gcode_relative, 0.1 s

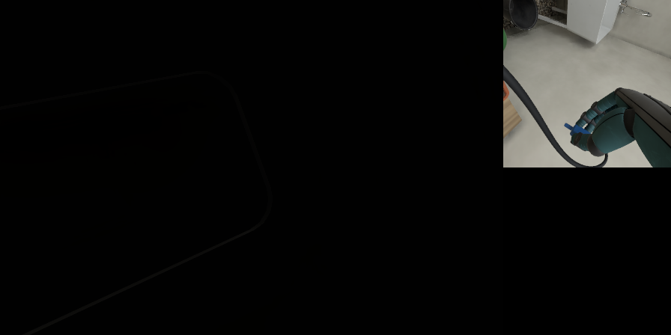R 709 286 1119, 88 -14 -46, 14 99 -3, 7, tips 13 27 104, 18 47 106, 3 48 105. Base. Camera -14 125 1544, 71 -32 -63, -41 -91 0

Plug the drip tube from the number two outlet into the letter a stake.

G91 G1 X3.6 Y-0.4 Z-5.0 A0.0 B0.0 C0.0 S0.0
